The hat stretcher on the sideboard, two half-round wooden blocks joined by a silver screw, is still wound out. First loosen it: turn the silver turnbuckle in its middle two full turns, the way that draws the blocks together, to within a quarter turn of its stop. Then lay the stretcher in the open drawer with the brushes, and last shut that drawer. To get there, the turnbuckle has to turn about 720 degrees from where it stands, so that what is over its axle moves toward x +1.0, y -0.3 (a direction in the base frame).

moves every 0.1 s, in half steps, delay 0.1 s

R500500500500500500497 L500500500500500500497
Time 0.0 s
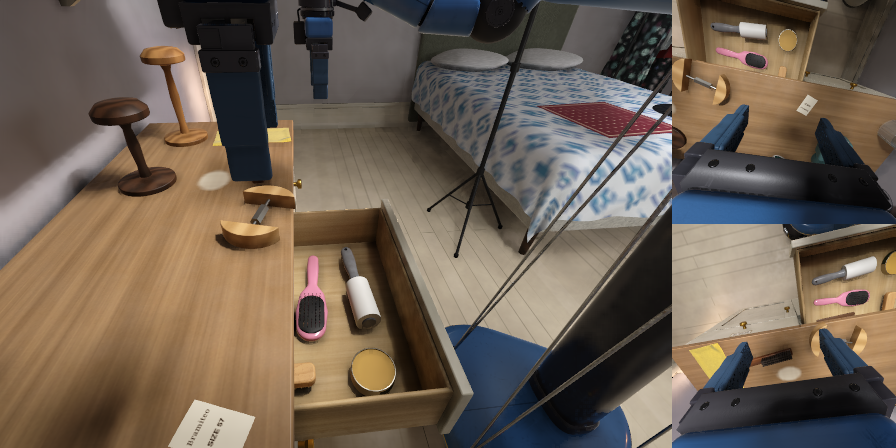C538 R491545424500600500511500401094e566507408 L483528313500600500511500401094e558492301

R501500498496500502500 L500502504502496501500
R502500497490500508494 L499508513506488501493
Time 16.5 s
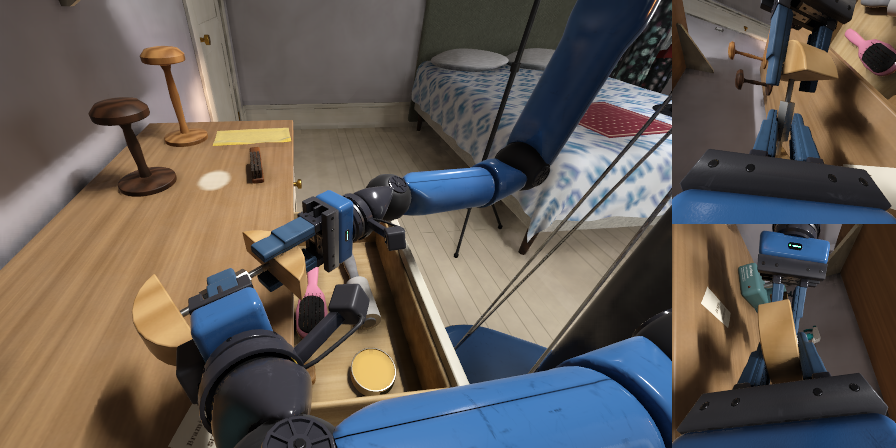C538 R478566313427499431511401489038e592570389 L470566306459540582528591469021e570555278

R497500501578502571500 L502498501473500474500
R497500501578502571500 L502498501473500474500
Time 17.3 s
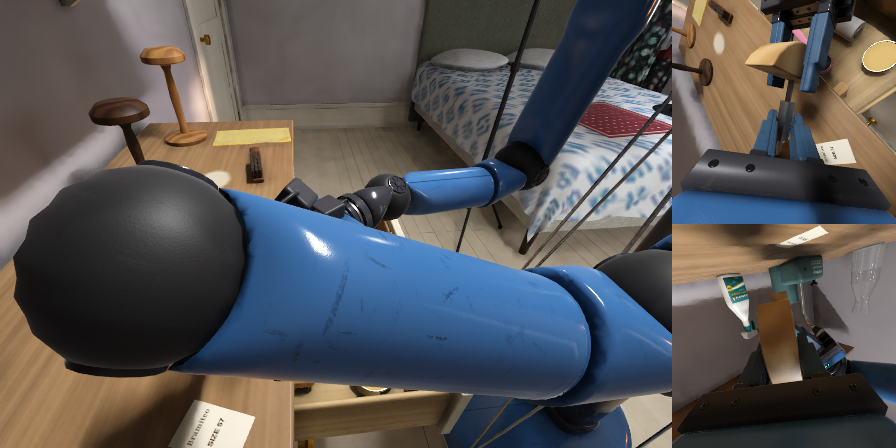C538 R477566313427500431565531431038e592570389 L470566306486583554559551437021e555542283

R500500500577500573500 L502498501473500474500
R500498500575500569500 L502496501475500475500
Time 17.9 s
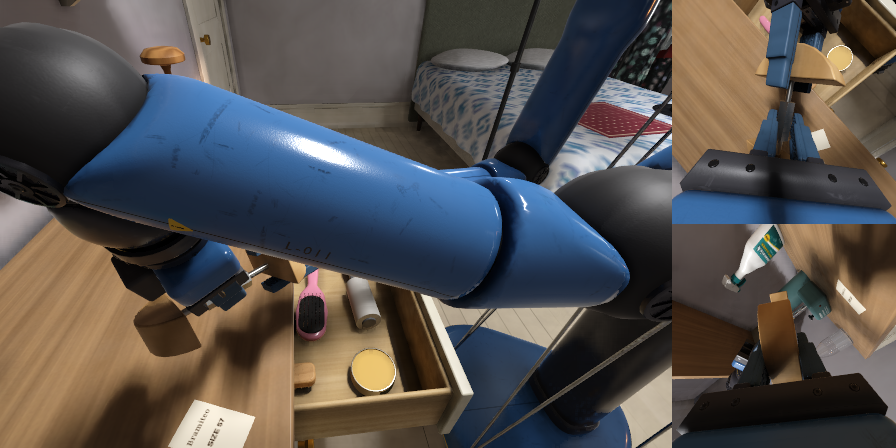C538 R477566313427500431532588466038e592570389 L470566306502593536566526430025e546531288

hold
R502496501497500498500 L501500498
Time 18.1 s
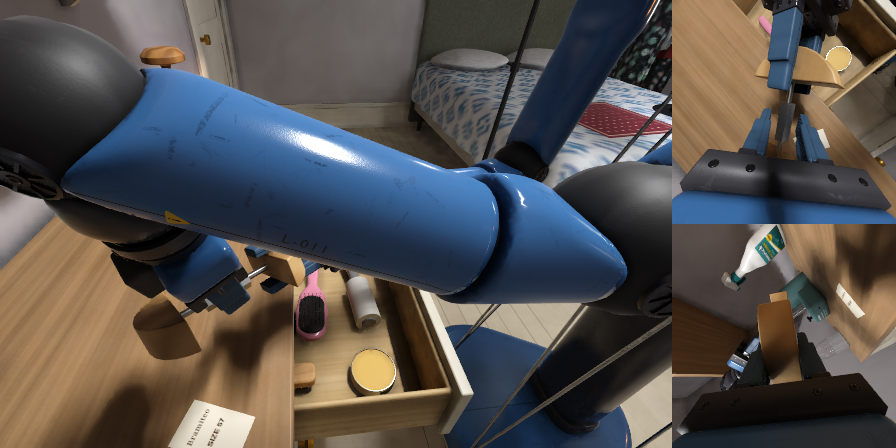C538 R477567313427501431532589467038e591570389 L470566306502593536566526430036e546531288

R502496501484500488500 L501500498506500506500
R502496501471500475500 L500500500511500513500
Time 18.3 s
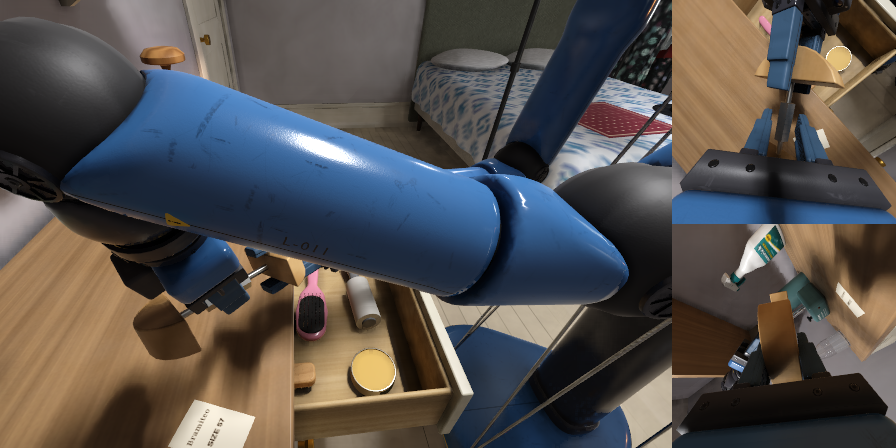C538 R477567313427500431536586463038e592570389 L470566306501593538566528430034e547532287

R501496498455500458500 L499502502515498521500
R501496498441500447500 L501500503521498527500
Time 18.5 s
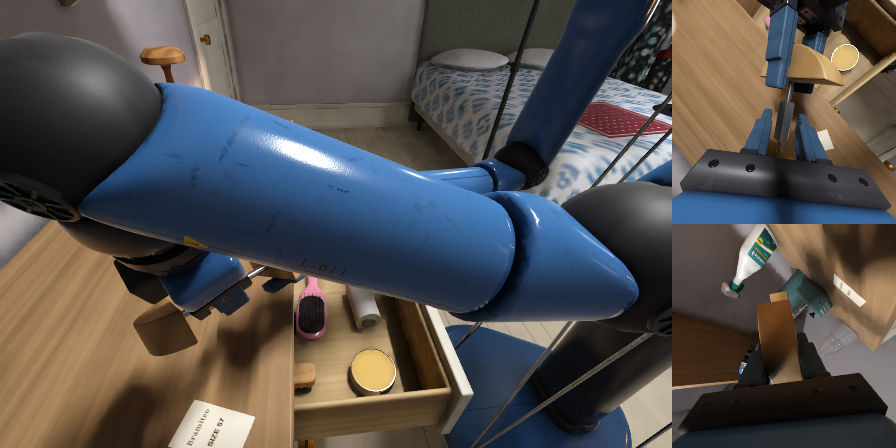C538 R477567313427501431552566446038e591570389 L470567306491589545563540433034e550537286

R503496499435500442500 L502500501524498529500
R502498501435500442500 L500500500524496529500
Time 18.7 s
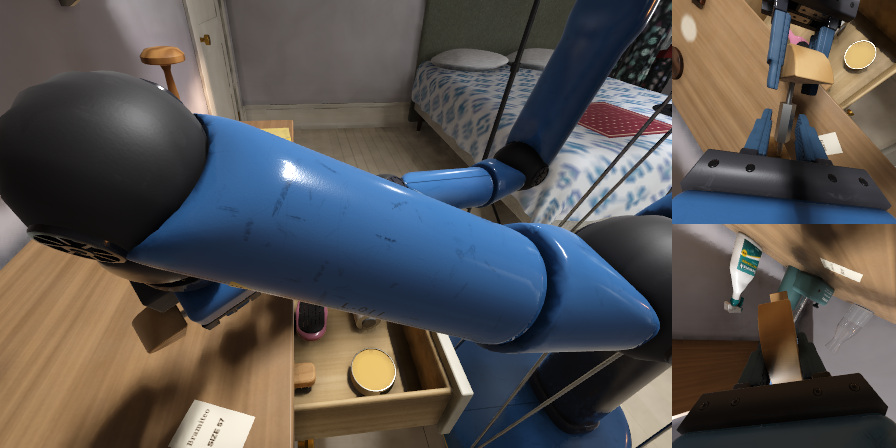C538 R477567313428500431562545435038e592570389 L470567306483585551559550437034e555543284

R502496501435500442500 L499502502524496529500
R502496501433500440500 L498502503524496529500
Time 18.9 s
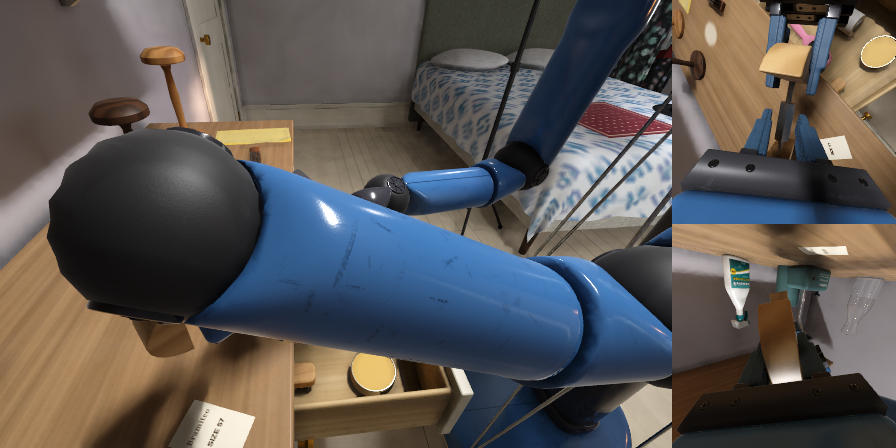C538 R477567313427500431568513428038e592570389 L469567307473577558554562443034e560548283

R500498500435500442500 L499500502524496529500
R501498498436500440500 L499498502524496529500
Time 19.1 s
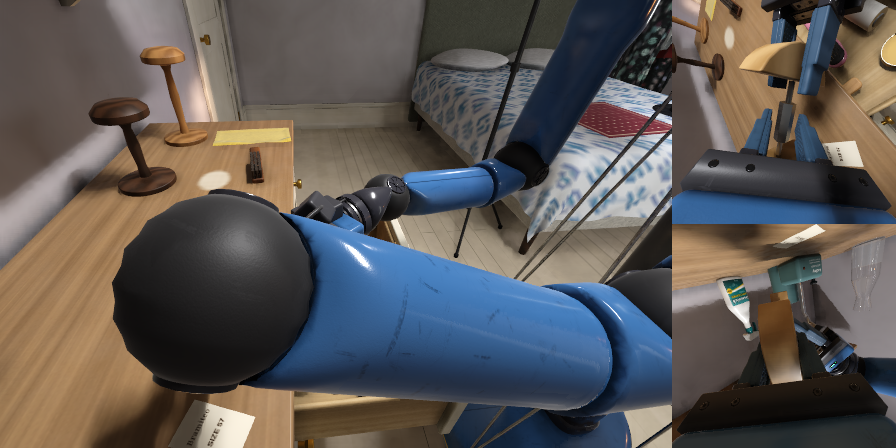C538 R477567313427500431567479429038e592570389 L469567307464568564547572450034e565552282

R503496499436500440500 L499498502526496527500
R502496501433500440500 L499500502526494527500
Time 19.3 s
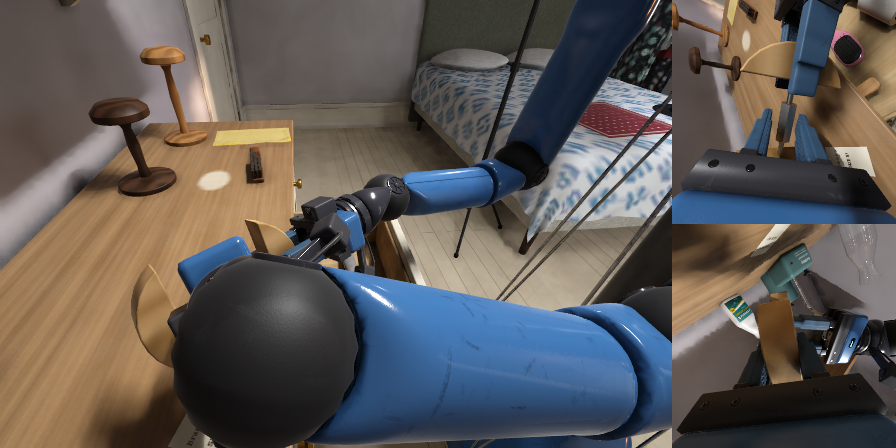C538 R477567313427501431558448438038e592570389 L469567307456558569540581458034e570555281

R500496500435500442500 L499500502526494527500
R500496500435500442500 L498498503526494527500
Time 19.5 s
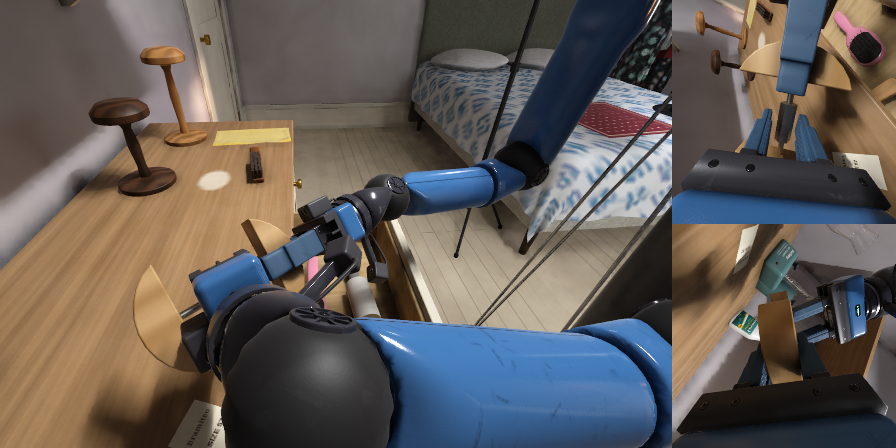C538 R477567313427501431543423454038e592570389 L469567307449546573532589467034e575558281

R502496501435502442500 L498498503526494527500
R502498501435502442500 L499498502526494527500
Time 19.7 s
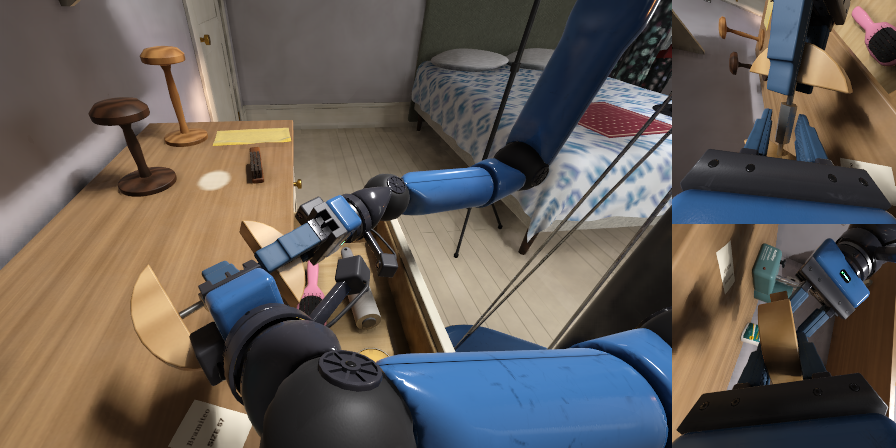C538 R477567313427501432523406475038e592570389 L468567308444533576523594476034e578560281

R503496499435500442500 L499496502526494527500
R501496498433500440500 L499496502528494527500
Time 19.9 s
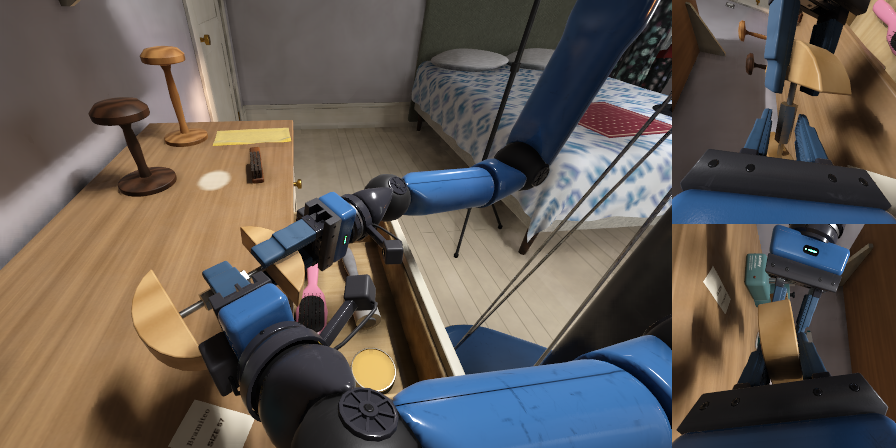C538 R477567313427501432501400499038e592570389 L468566308439519577513598486034e581562281

R500496500433500440500 L501498503528494527500
R500496500435500442500 L499496502527494526500
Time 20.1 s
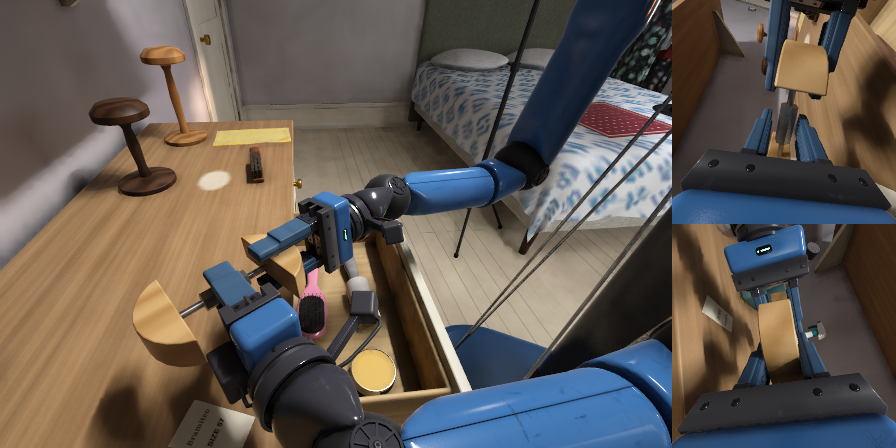C538 R477567313427501432477405523038e592570389 L468566308436505577503600497034e583563282

R502496501435500442500 L498496503528494524500
R502496501436500444500 L499496502528494524500
